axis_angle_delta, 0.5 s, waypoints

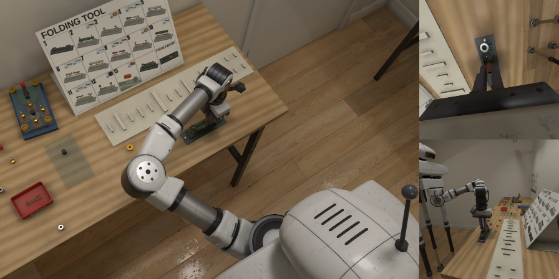R 696 -132 918, 0 0 -100, -100 -5 0, 11. Base. Camera 193 325 2143, 32 -30 -90, -52 -85 10

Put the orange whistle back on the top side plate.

position: 0.0 0.1 -0.3; rotation: -0.17 -0.89 -0.43 0.1; gripper: 0.0
base: 0.0 0.0 0.0
